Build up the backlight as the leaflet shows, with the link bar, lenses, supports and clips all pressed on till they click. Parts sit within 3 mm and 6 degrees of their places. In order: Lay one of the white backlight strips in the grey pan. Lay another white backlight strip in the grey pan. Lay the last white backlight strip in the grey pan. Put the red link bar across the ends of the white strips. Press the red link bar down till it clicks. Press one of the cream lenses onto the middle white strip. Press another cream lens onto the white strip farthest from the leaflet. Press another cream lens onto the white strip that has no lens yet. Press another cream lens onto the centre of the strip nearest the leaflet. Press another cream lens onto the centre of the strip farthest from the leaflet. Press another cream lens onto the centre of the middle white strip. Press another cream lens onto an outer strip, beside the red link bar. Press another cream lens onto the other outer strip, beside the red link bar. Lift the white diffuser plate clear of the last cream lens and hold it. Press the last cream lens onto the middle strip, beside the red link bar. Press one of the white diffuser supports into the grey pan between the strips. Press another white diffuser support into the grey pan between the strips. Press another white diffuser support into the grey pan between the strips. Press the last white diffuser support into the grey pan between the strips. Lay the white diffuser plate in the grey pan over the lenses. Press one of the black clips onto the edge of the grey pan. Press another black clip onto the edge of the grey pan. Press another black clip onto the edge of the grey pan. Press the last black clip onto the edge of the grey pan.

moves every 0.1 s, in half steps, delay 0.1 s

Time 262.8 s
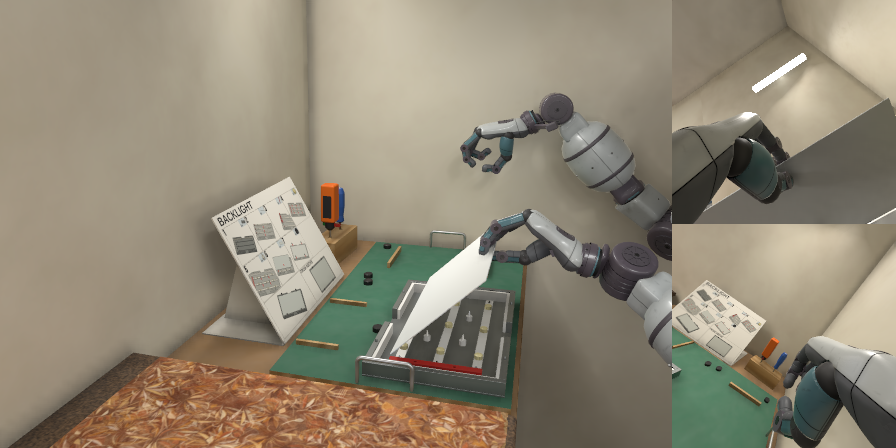C516 R594584660464593508410463522006t524539633i526577636m509554593e716620626 L573601538415543530540590486000t523454652i531438654m505437653e685642425

L500514500
L502512499
L506512498
L514518495
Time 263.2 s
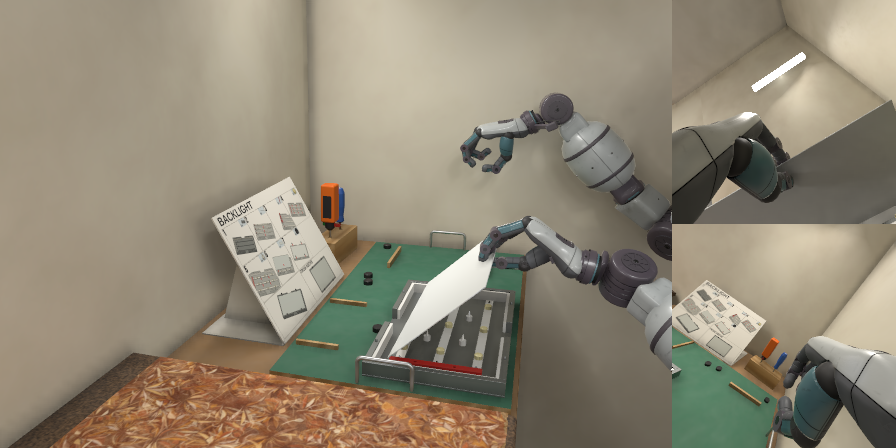C516 R594584660464593508410463522006t524539633i526577636m509554593e716620626 L574604538415543530540590486000t522454653i531438654m505437653e686642424

L523526491
L532536490
L536550489500498500500
L538562488
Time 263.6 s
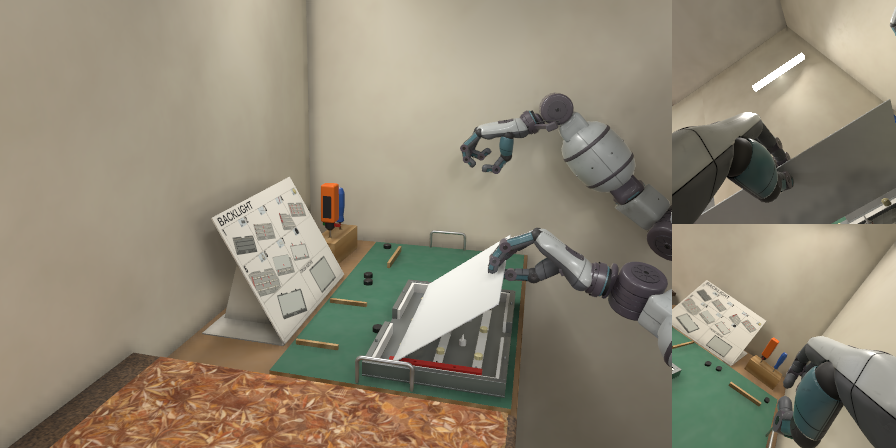C516 R594584660464593508410463521006t524539633i526577636m509554593e716620626 L579610536415542530540591486000t522454653i531438654m505437653e691641420

L535566490
L527568490499500498500t502472488m501509495
L521564492
L518560495
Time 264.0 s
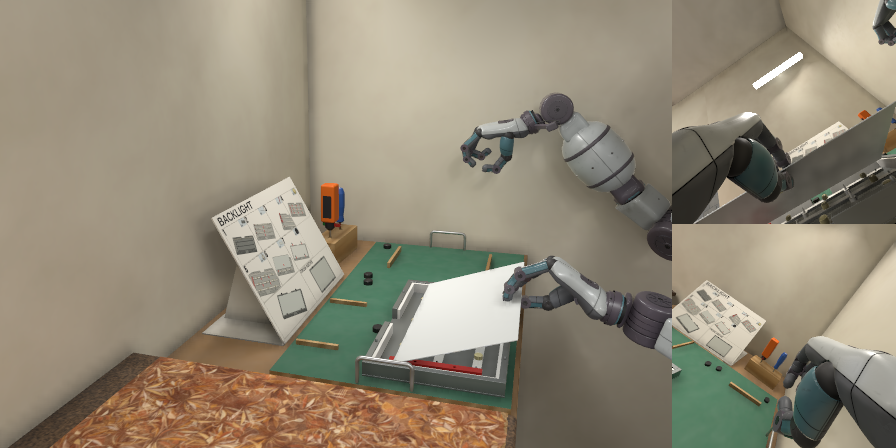C516 R594584660464593508410463522006t524539633i526577636m509554593e716620626 L586625534415543530541590487000t522455653i531439654m505438653e697638413

L512550496
L506540498
L504528499498500497500
L503520500t503469487m501507496
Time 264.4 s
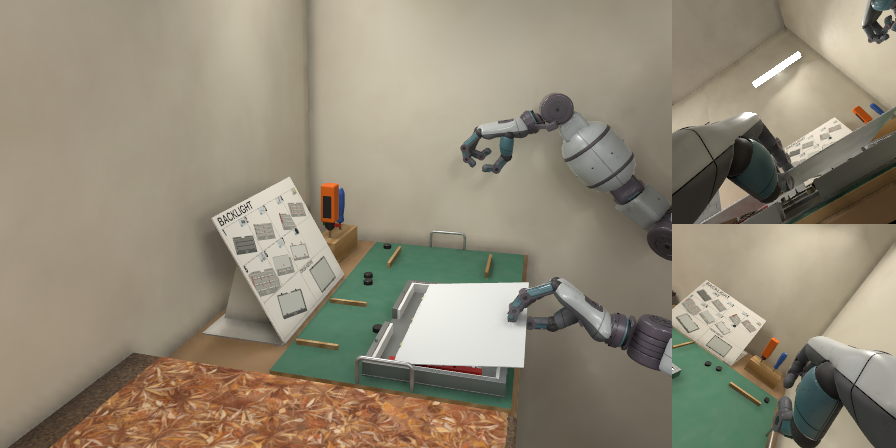C516 R594584660464593509410463522006t524539633i526577636m509554593e716620626 L588634533414542530540591487000t522456653i531440653m505438652e697637410

hold
L500504500
hold
hold
L500502500
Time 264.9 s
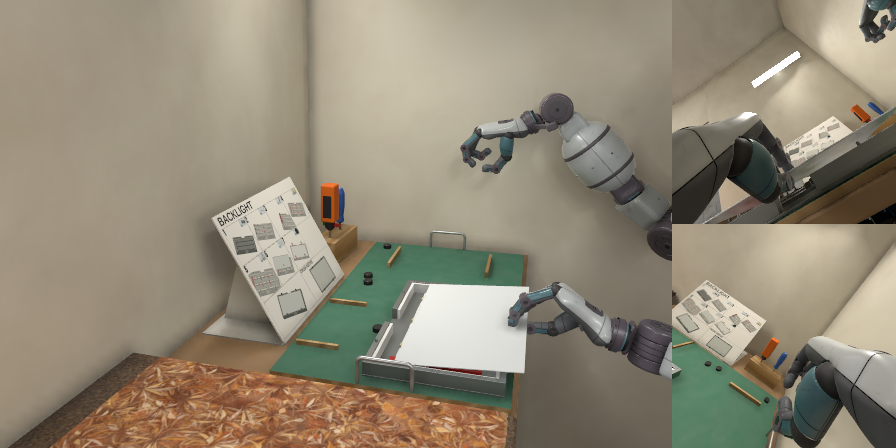C516 R594584660464593509410463522006t524539633i526577636m509554593e716620626 L589636533414543529540590486000t522457653i531439654m505438652e696636410

L501504502
L502506503
L501504504
L492504503
L484502502
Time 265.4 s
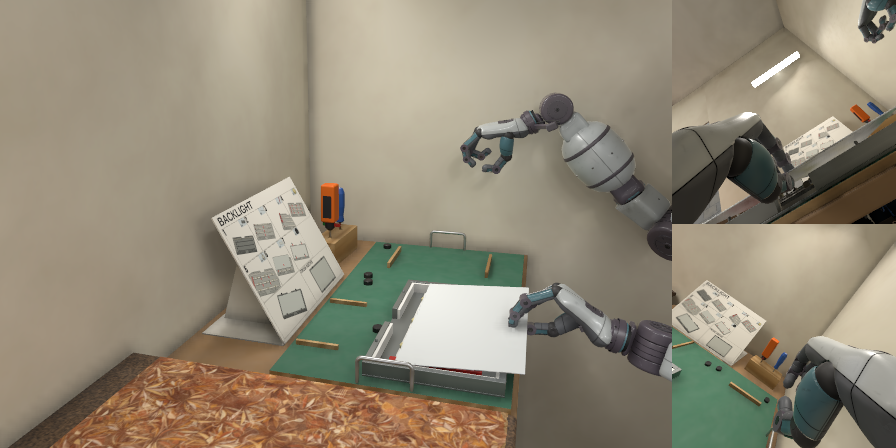C516 R594584660464593509410463521006t524539633i526577636m509554593e716620626 L589637534414542529540591486000t522457653i531439654m505438652e696637410

L476502505
L473502507
L477504506
L483504504
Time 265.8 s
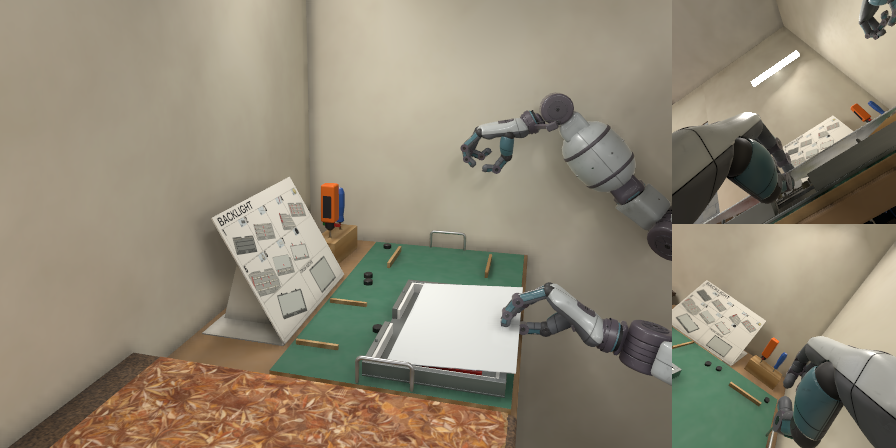C516 R594584660464593509410463522006t524539633i526577636m509554593e716620626 L585637535414542530540591486000t522457653i531439654m505438652e694638412

L490508502
L496510501
hold
hold
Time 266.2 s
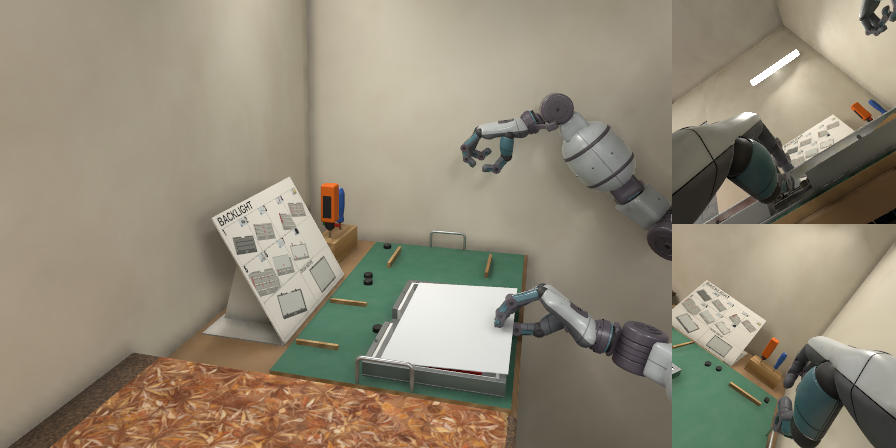C516 R594584660464593509410463522006t524539633i526577636m509554593e716620626 L582638535414542530540591486000t522457653i531439654m505438652e692638413

L500504500498500494500
Lm501507498
L500502500499500496500t502475491i498515493m501505498
Lt500491498i499505498m500502499
Lt499500500i499500500m500500499
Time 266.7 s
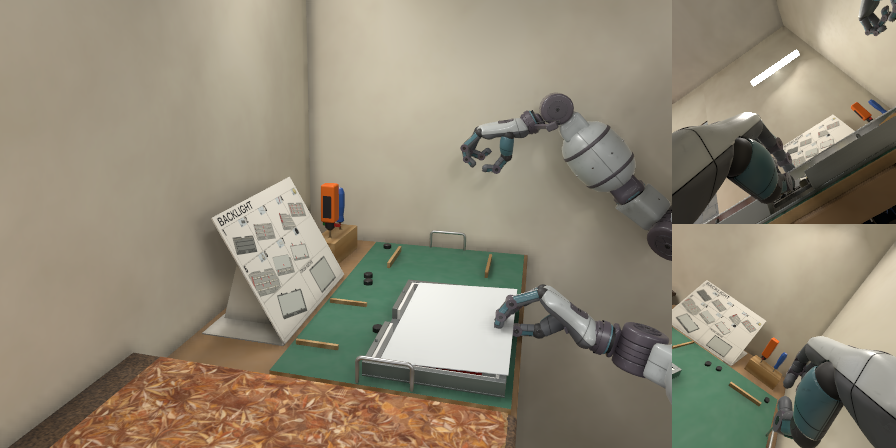C516 R594584660464593509410463521006t524539633i526577636m509554593e716620626 L582638535414542530540591486000t524457653i535440654m505438653e692638413

Lt498500500i497499500m500499500
Lt499500500i499499500m500499500
Lt500500499m500498500
Lt500502499i500497500m500496500
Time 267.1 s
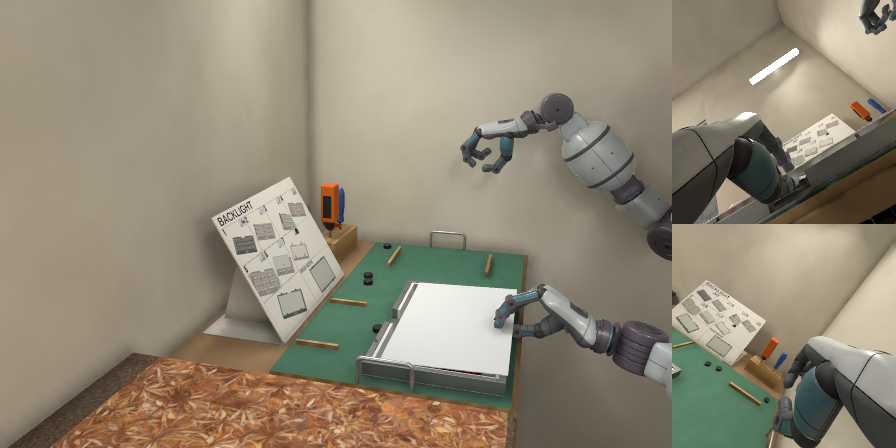C516 R594584660464593508410463522006t524539633i526577636m509554593e716620626 L583638536415543529541590486003t523460654i532437654m505436653e693638413

Lt499505499i500487501m500490500
Lt499506499i500485499m500489501
Lt499503500i498489500
Lt499499500i498496500m501496501
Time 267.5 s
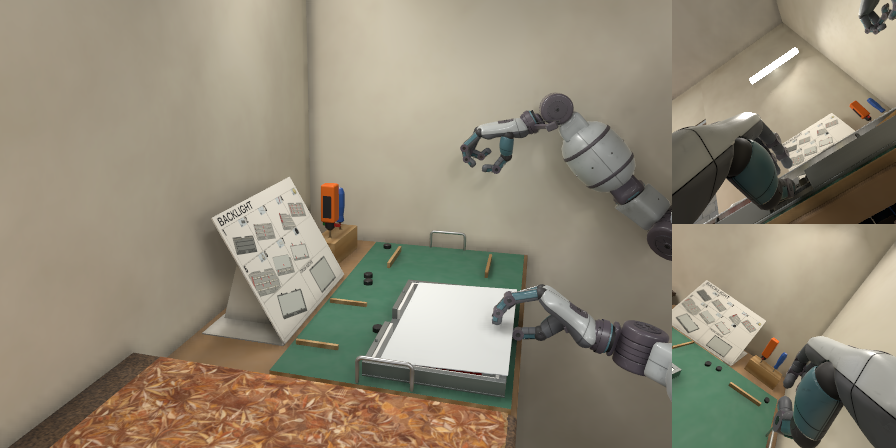C516 R594584660464593509410463522006t524539633i526577636m509554593e716620626 L582638535415544529542590486019t522465653i532425654m505426653e693638413

L500504500500498500500t500497501m501498501e494500499
L503506500t500496500
L515504494500498500500
L530502491
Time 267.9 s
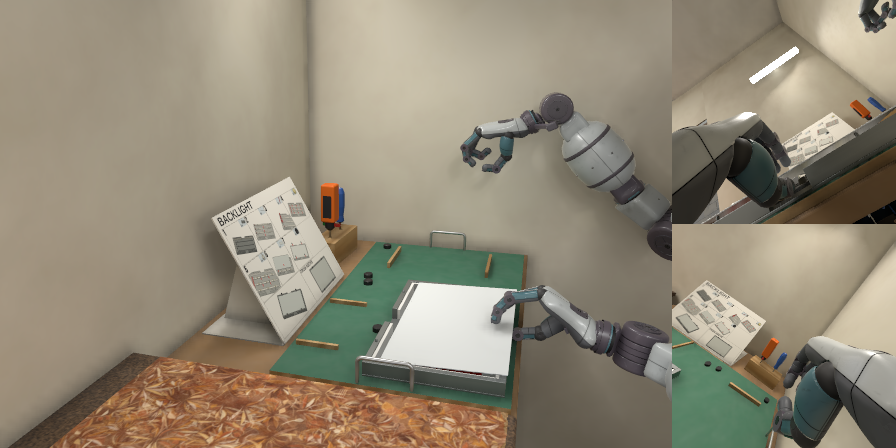C516 R594584660464593509410463521006t524539633i526577636m509554593e716620626 L583639535415544529542590486018t522462653i530423654m506423654e693638413

L540500487
L540498487
L526500492
hold
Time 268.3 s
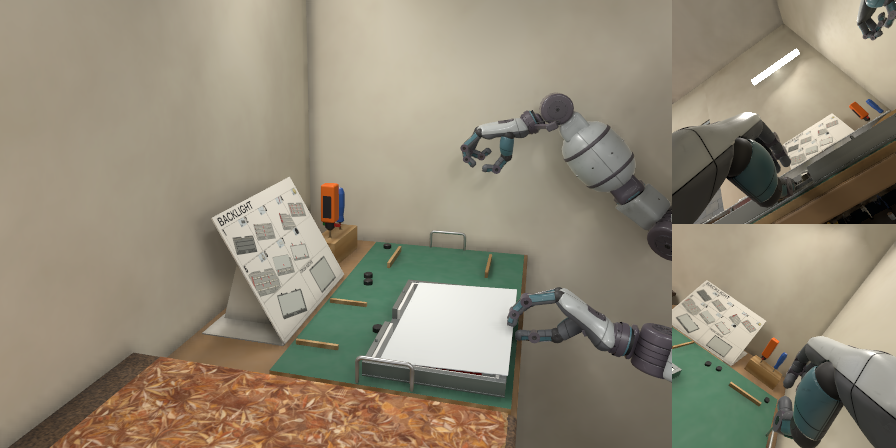C516 R594584660463593508410463521006t524539633i526577636m509554593e716620625 L591639533415544528542590486018t521461653i530423654m506423654e698636410

hold
L498500501
L500498500
L498486501
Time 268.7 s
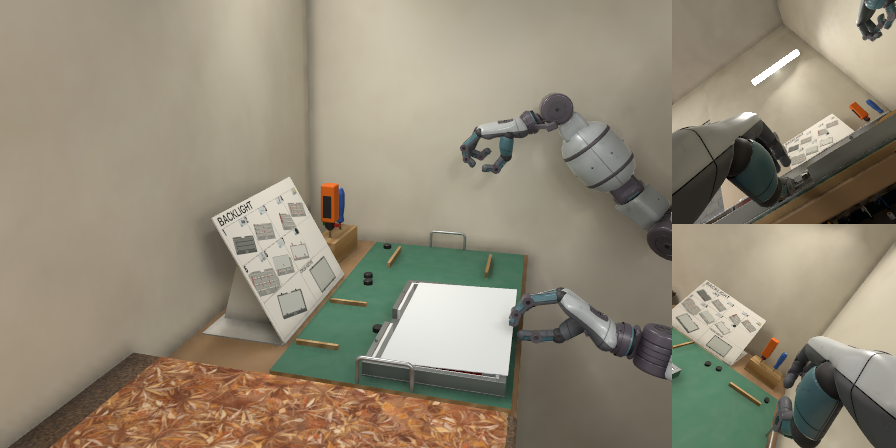C516 R594584660464593508410463522006t524539633i526577636m509554593e716620625 L591639533415544528542590486018t521461653i530423654m506423654e698636409

L494476502
L490480502
L486492505
L485498506
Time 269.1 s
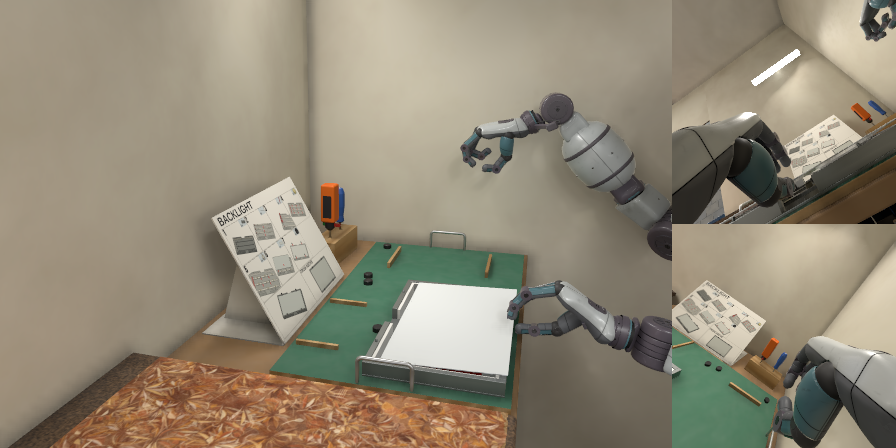C516 R594584660464593509410463521006t524539633i526577636m509554593e716620625 L590635533415544528542590486018t521461653i530423654m506423654e699636410

L485500506
L486502505
L488506504
L490508502
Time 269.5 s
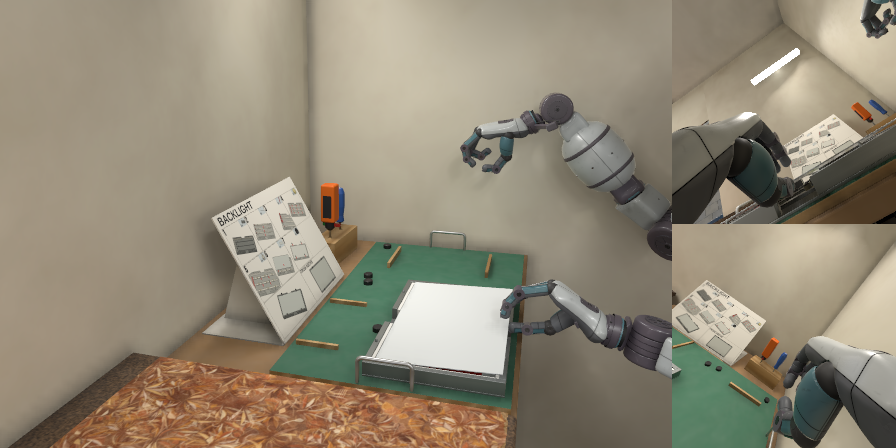C516 R594584660464593509410463522006t524539633i526577636m509554593e716620625 L587636534415544528542590486018t521461653i530423654m506423654e697637412

L491508501e487502499
L496506501e489502498
hold
L503500500
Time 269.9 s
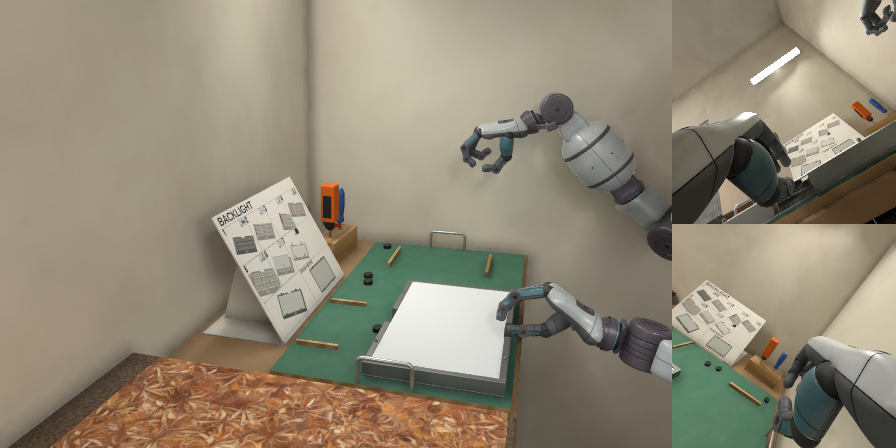C516 R594584660464593509410463522006t524539633i526577636m509554593e716620626 L585637535415544528542590487017t522461653i530423654m506423654e695638412

L506494498
L514484495
L517468493
L514444495
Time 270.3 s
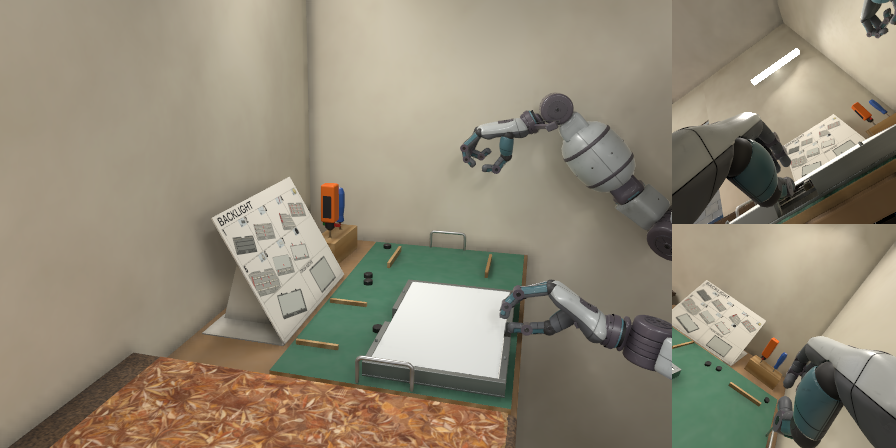C516 R594584660464593509410463521006t524539633i526577636m509554593e716620626 L587635534415544528542590486017t522461653i530423654m506423654e696637412

L509426499
L504428499e516500513
L502442499e508502511
L500466500e503502508
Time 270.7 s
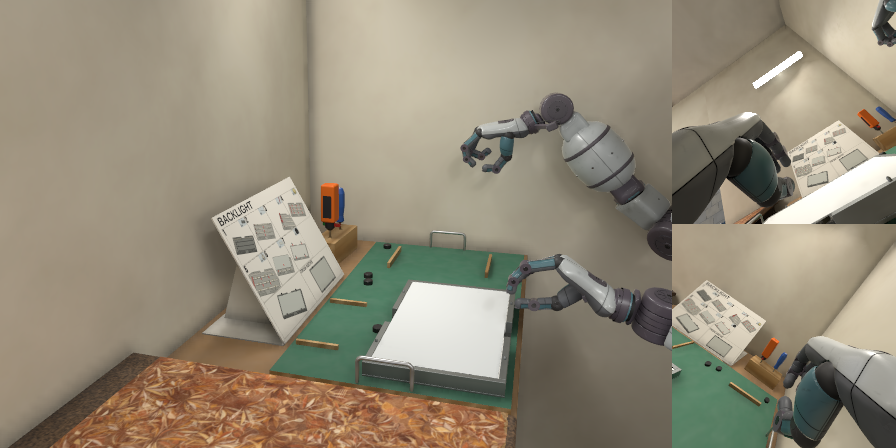C516 R594584660463593508410462522006t524539633i526577636m509554593e716620626 L589620533415544528542590486017t522461653i530423654m506423654e701637414

L500488500
hold
hold
hold
Lt500506501i500493502m500504497
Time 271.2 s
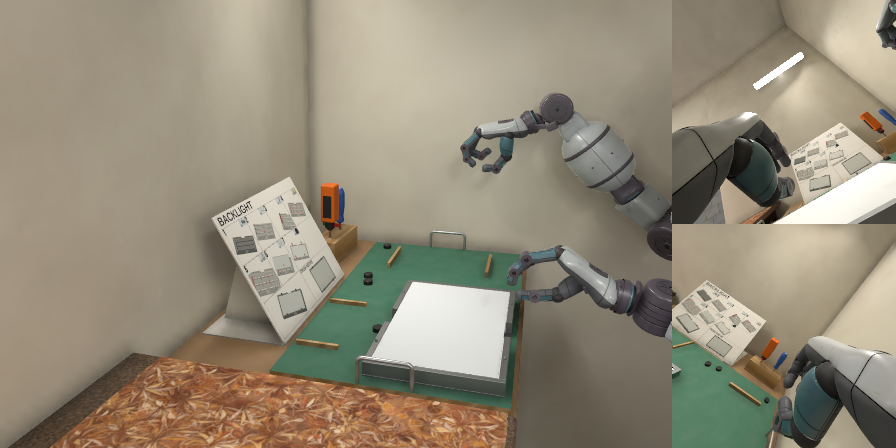C516 R594584660464593509410463522006t524539633i526577636m509554593e716620626 L589617533415544528542590486017t522461653i530423654m506423654e702637415

Lt499522504i497475504m501517483
Lt500539502i495463502m502524460
Lt500543498i493458496m502514451
Lt501532495m501503461
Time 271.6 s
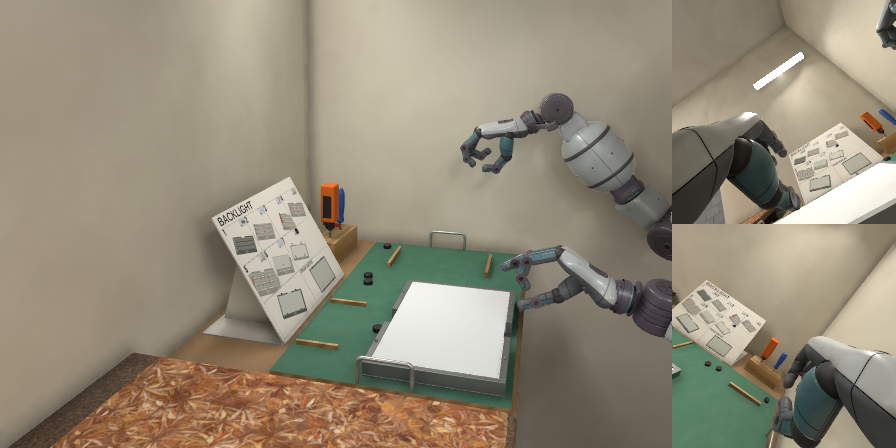C516 R594584660464593509410463522006t524539633i526577636m509554593e716620626 L589617533415544528542590486051t521489656i526392658m507445624e702637415

Li497486496m501500480
Lm500501492
hold
hold
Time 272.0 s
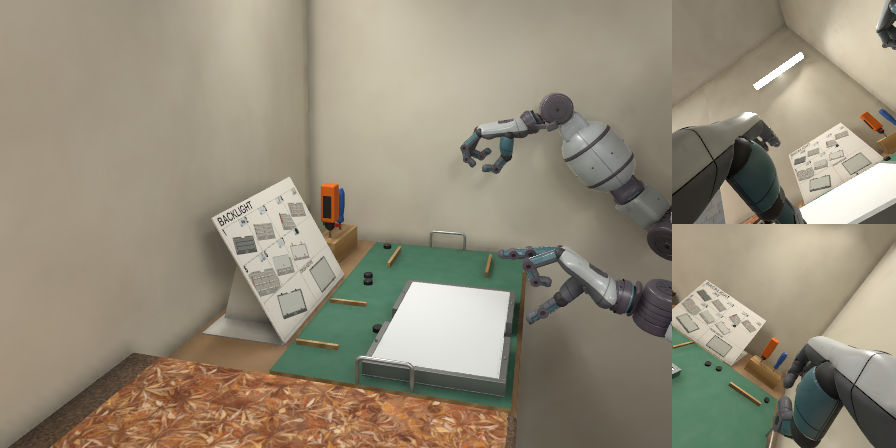C516 R594584660464593509410463522006t524539633i526577636m509554593e716620626 L589618533415544528542590486085t522513652i522371653m508446594e702637415

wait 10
L500506503502508496500t500493501i500501500
L501510504507514493500t500490501i500504501
L501506502514520488500t499488501i499507501
L501498502520526486500t499489500i499509501
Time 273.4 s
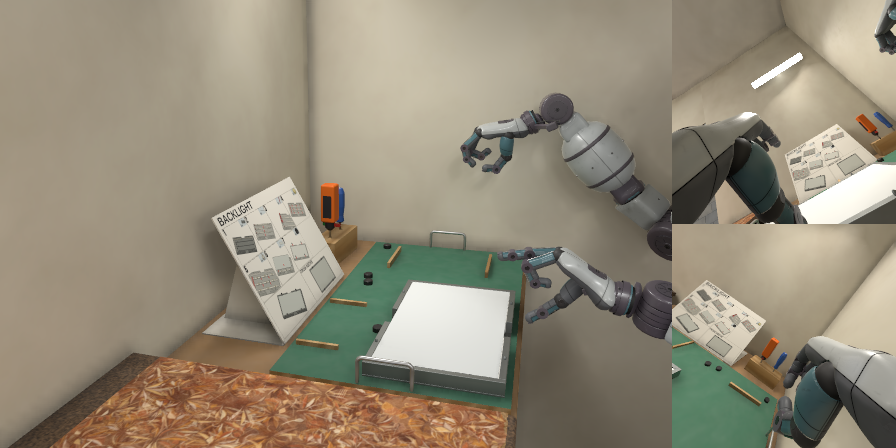C516 R594584660464593508410463522006t524539633i526577636m509554593e716620626 L589619534417545533543589486078t522507653i522373653m508446593e700637412

L498490497522528487500t500489501i500510501
L494484495525528490500t500489500i500510500
L489480491523528491500t500490498i500510500
L484482492520530493500t501489492i500510500
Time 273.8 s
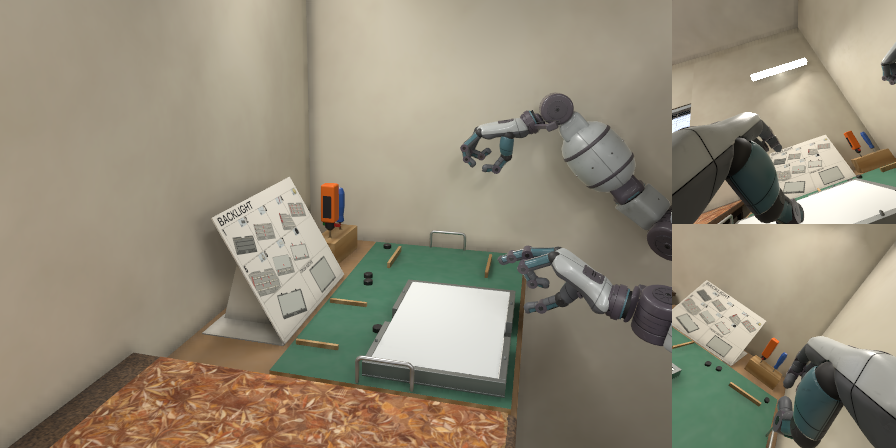C516 R594584660464593509410463521006t524539633i526577636m509554593e716620626 L589617535430545556549587491058t521494653i522385655m508446593e693634402

L478486493515534497500t502489484i500510495
L475490496509538499500t502490482i501511489
L469494497503538500500t501493488i502510484
L465498503497538502500t501493495i503509486
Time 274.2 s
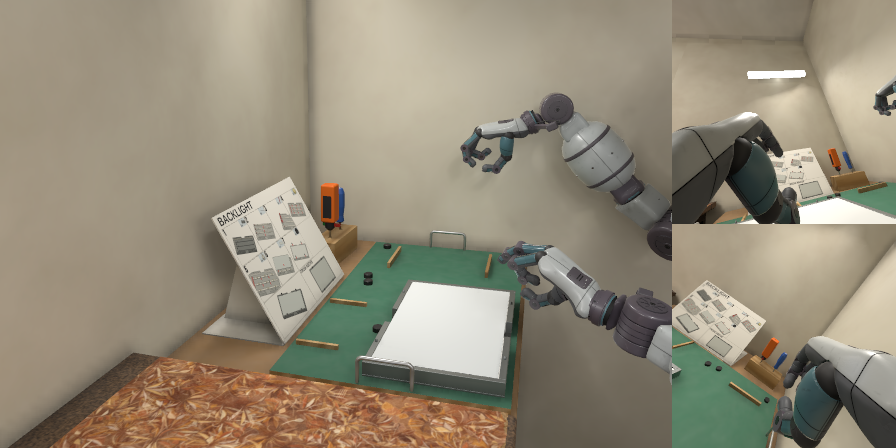C516 R594584660464593509410463522006t524539633i526577636m509554593e716620626 L586613534448540575550586488035t523478638i522400649m508446593e679629390

L460504506489534505500t500492499i502508492
L457504508481532508500t500495500i501509497
L452506512478530511500t500494500i501506499
L445506512478530511500i501506500
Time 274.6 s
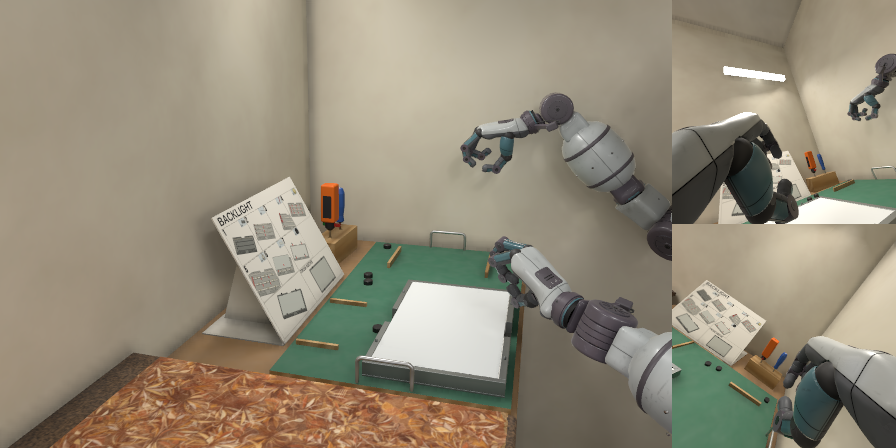C516 R594584660464593509410463522006t524539633i526577636m509554593e716620626 L579614536467545583541586470021t524470634i525412636m508446593e659623383

L438506517479530508500t500499500
L433504520478530503500t500500499
L437504518474526501500t500499500e374442505
L443508516472520498500t500500499i500502499m500500499e381436505
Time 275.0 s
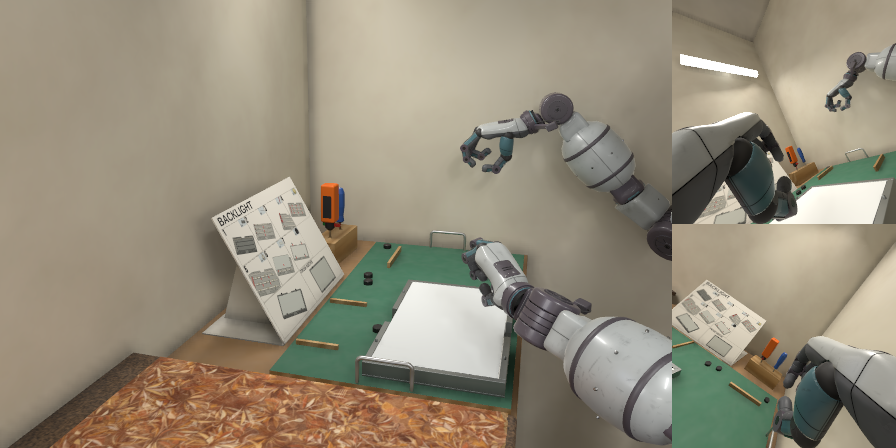C516 R594584660464593509410463522006t524539633i526577636m509554593e716620626 L567616539482556581528582449015t524467633i526418636m508446593e633615382

L449508514468514496500t500499500i500501500e403448515
L454508515463508497500i500500499e426470530
L457510516460504496500i500499500
L457510516460504496500
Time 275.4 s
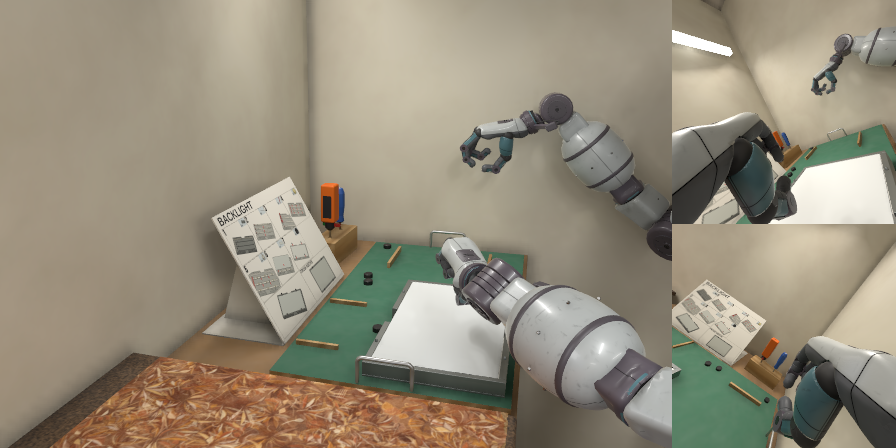C516 R593584660464593509410463522006t524539633i526577636m509554593e716620626 L556618542492574567522567429013t524466633i526419635m508446593e613605386

L457510516462504498500
L457508516462504498500
L460510516460504496500
L460508516460504499500
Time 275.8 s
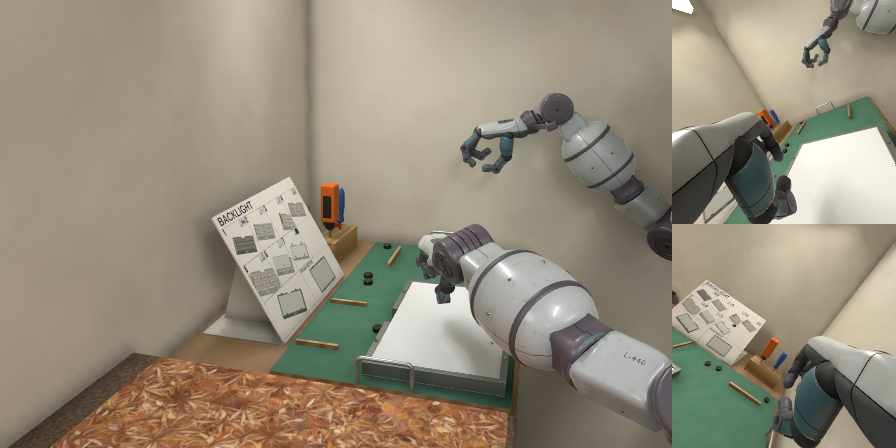C516 R594584660464593509410463522006t524539633i526577636m509554593e716620626 L547622545496590544521544413013t524466633i526418635m508446593e599600396

L461510518460504499500
L459512519462504498500
L461512518463504497500
L463512517466504497500
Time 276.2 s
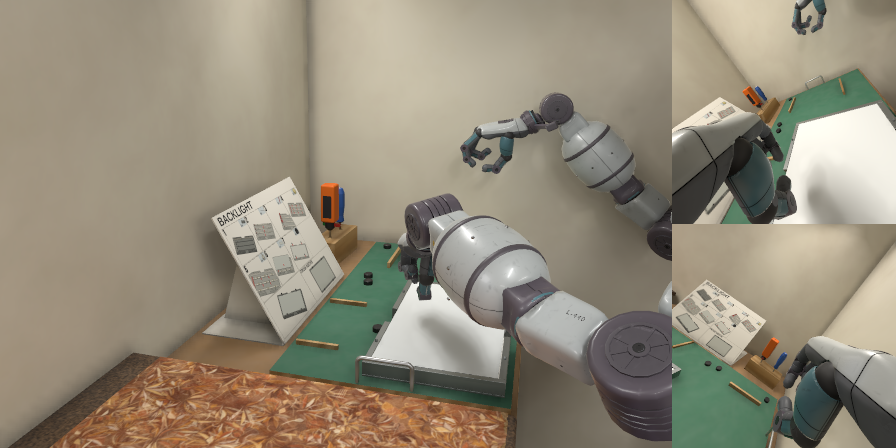C516 R594584660464593509410463522006t524539633i526577636m509554593e716620626 L538625547499599517519517403013t524466633i526418635m508446593e586594410

L460508513477514499500
L459504507491524501500
L458504503498532501500
L460508502498534501500
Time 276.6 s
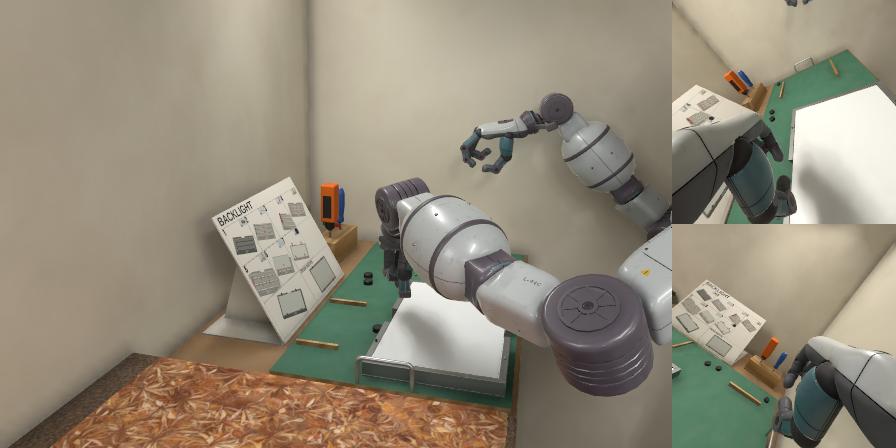C516 R594584660464593509410463522006t524539633i526577636m509554593e716620626 L530627549500600500509500400013t524466633i526418635m508446593e577588422

L462514505500536500500
L465518505500536500500
L473530504500532500500
L482540503500528500500
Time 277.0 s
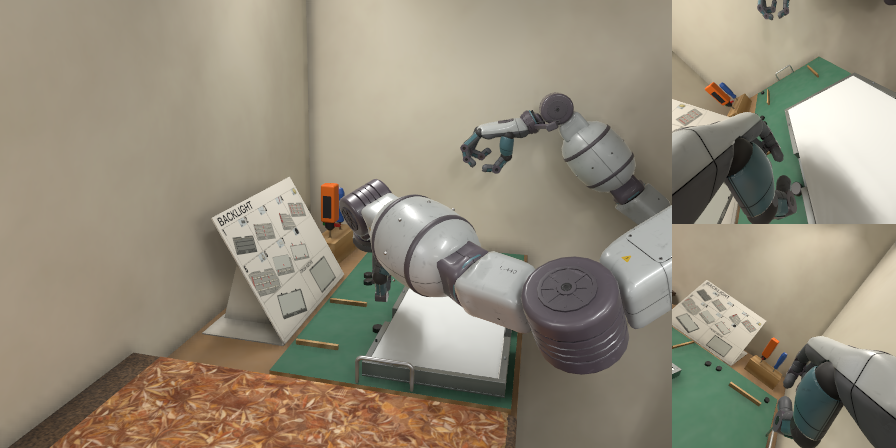C516 R594584660464593509410463522006t524539633i526577636m509554593e716620626 L521630549500600500482500402013t524466633i526418635m508446593e573586431

L493552500500518500500
L497554500
L499540498
hold
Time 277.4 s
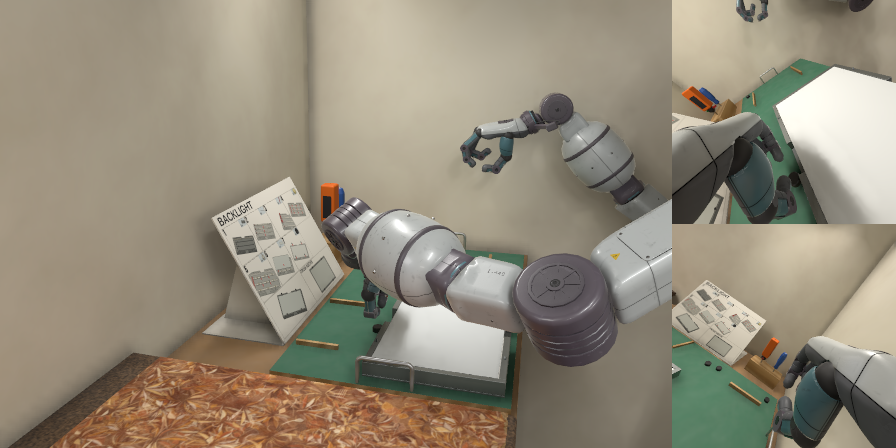C516 R594584660464593509410463522006t524539633i526577636m509554593e716620626 L519640550501600500469500405013t524466633i526418635m508446593e574588437

hold
hold
L501516502
L500528503
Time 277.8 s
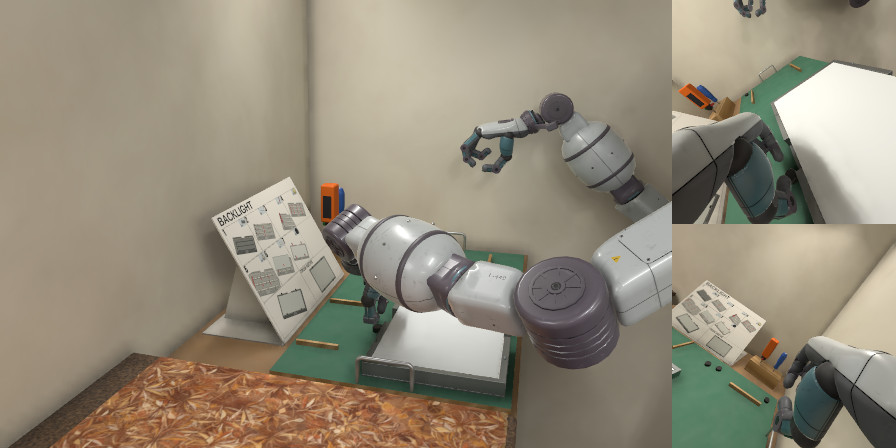C516 R594584660464593509410463521006t524539633i526577636m509554593e716620626 L519642550500600500469500405013t524466633i526418635m508446593e574588437

L500532500
L500524500
L500516500
L500508500
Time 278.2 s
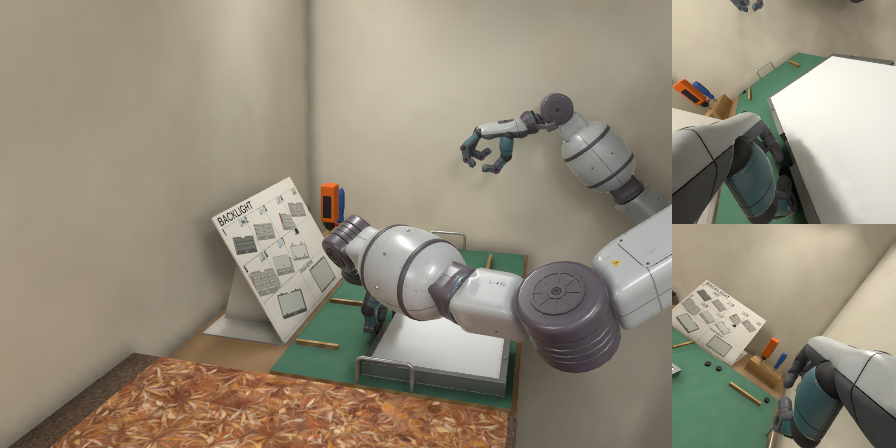C516 R594584660464593509410463522006t524539633i526577636m509554593e716620626 L519648550501600500469500405013t524466633i526418635m508446593e575591439

hold
L500502500
Le496492498
hold
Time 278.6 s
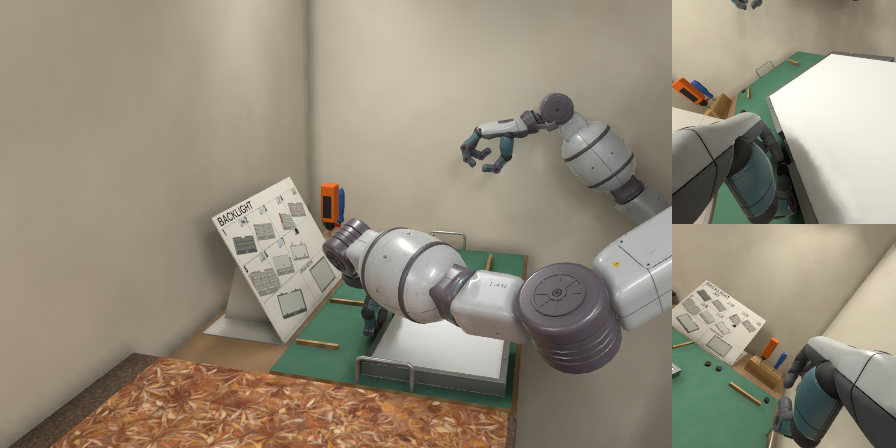C516 R594584660464593509410463521006t524539633i526577636m509554593e716620626 L519649550500600500469500405013t524466633i526418635m508446593e575591439

hold
Lt500499500i500501500
L500500500t500495500i500505500
hold
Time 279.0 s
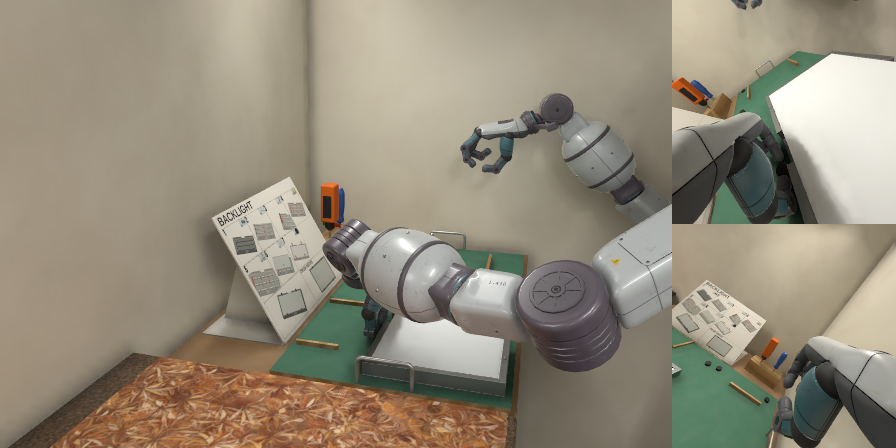C516 R594584660464593508410463522006t524539633i526577636m509554593e716620625 L519649550500600500469500405013t524465633i526418635m508446593e575590439

Li500505500
Lt500503500i500501500
Lt500501499i500502499
Lt501499499i501503499m500500497
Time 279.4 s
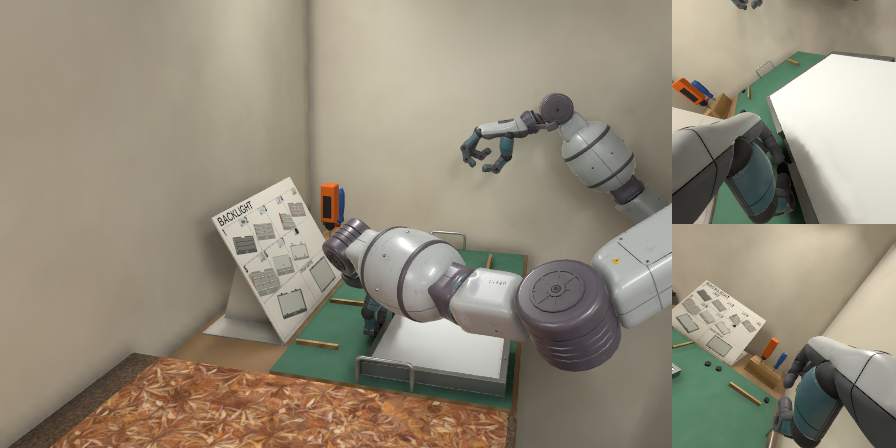C516 R594584660464593509410463522006t524539633i526577636m509554593e716620626 L519649550500600500469500405009t524463633i526422635m508446592e575590439

L500496500m500501496
L500486500t501497499i501503499m500500496
L499466498t500497499i500503499m500500496
L500450493500496500500t500496499i500503499m500500497
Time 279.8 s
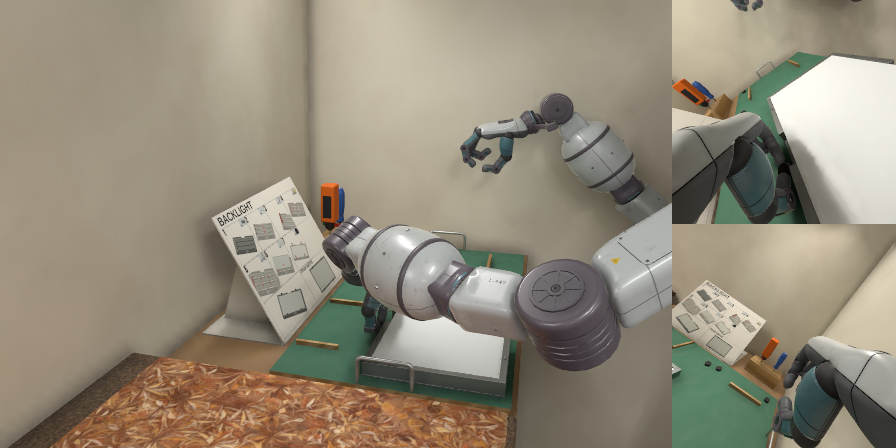C516 R594584660464593508410463522006t524539633i526577636m509554593e716620626 L519647550500600500469500405007t524462633i527424635m508446588e575590438

L497448465500488500500i500504499m500500496
L494456433500480500500t501495499m500500496
L489470408500474500500t501494498i501505498
L490482402500472500500m500500497
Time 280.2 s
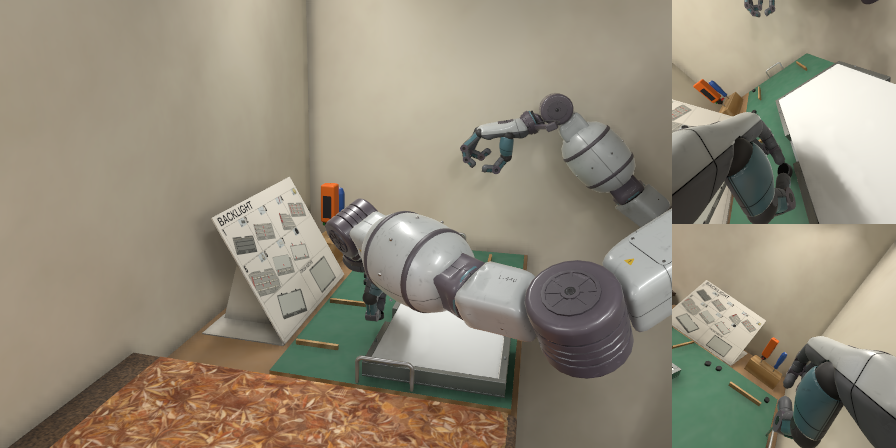C516 R594584660463593508410463522006t524539633i526577636m509554593e716620625 L518636540499600500480500402006t524462633i527425635m508446583e575587429

L492494415500478497500m500499497
L493498439500486497500
L495500469500492500500m500499498
L498500490
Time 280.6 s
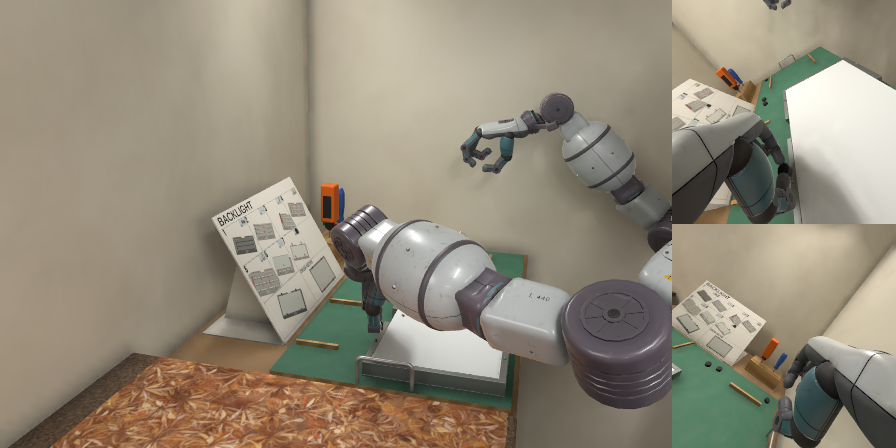C516 R594584660463593508410462521006t524539633i526577636m509554593e716620625 L516635524500600500494500400007t524462633i527425635m508445580e580586412

hold
hold
L500514500
L500526497e502502499
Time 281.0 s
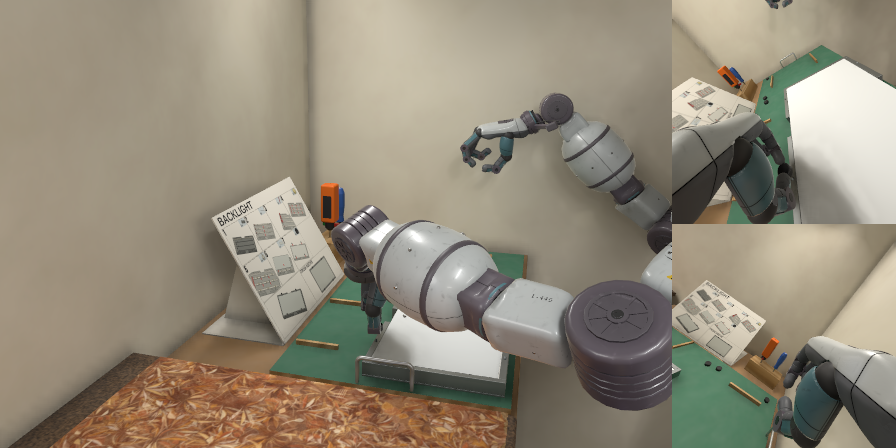C516 R594584660464593508410463522006t524539633i526577636m509554593e716620626 L516635524500600500495500400007t524462633i527425635m508445579e580586410

L500528497
L497516500
L500514500
L501514502
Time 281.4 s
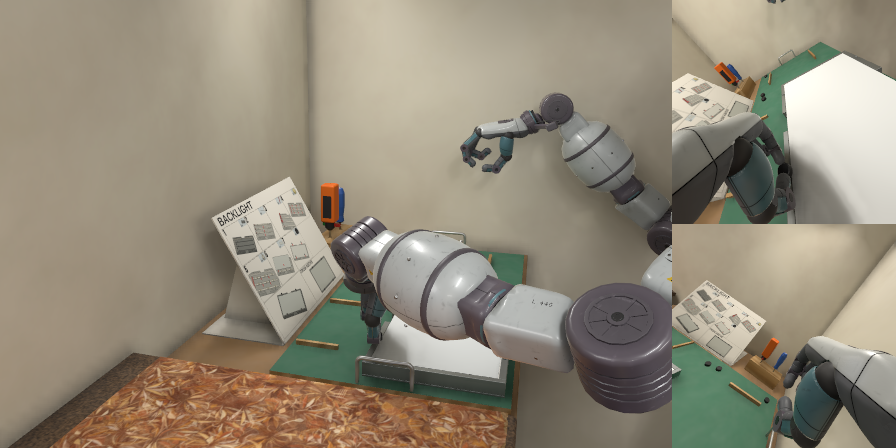C516 R594584660464593509410463521006t524539633i526577636m509554593e716620626 L516640523500600500495500400007t524462633i527425635m508445579e581587410

L501518502
L501518502
L501518502
L501514502
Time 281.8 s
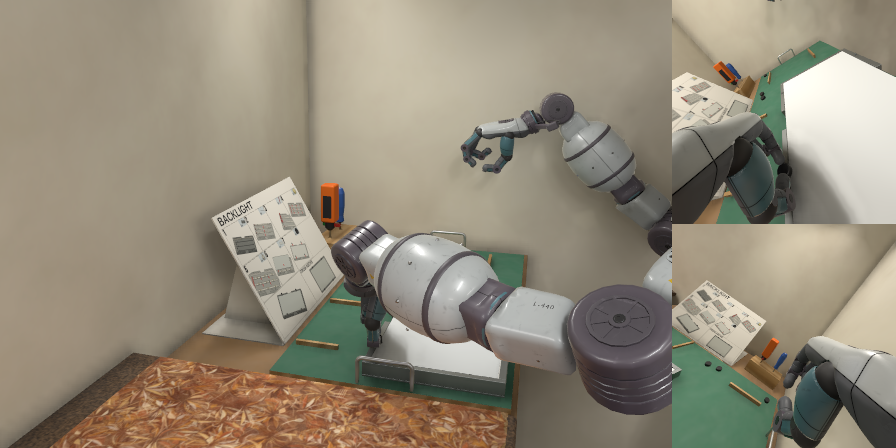C516 R594584660463593509410462521006t524539633i526577636m509554593e716620625 L516641523500600500495500400007t524463632i527426634m508445579e581588411

L501508502
L501504502
L501502502
hold
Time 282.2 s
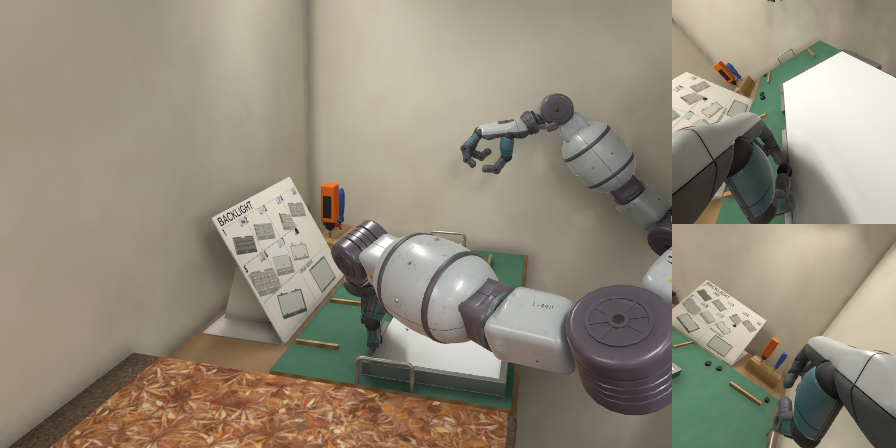C516 R594584660464593508410463522006t524539633i526577636m509554593e716620625 L516641523500600500495500400007t523463632i527425634m508445579e581588411

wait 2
Lt501495499i500503500
Lt500498500i500501500
Lt500501500i500499500
hold
Lt500501500i500498500
Lt500502500
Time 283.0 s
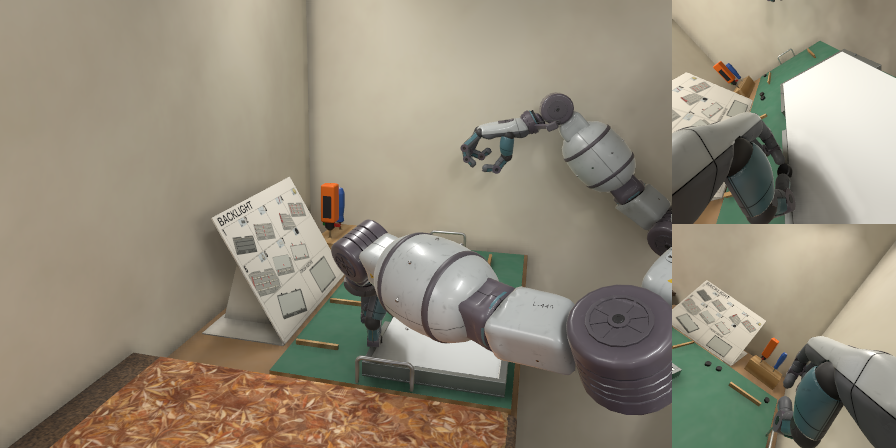C516 R594584660464593509410463522006t524539633i526577636m509554593e716620626 L516641523500600500495500400008t523463632i527425635m508445579e581588411

Lt500504500i499497500
Lt500504501
Li500498500
Lt501500500i500497500m500501506
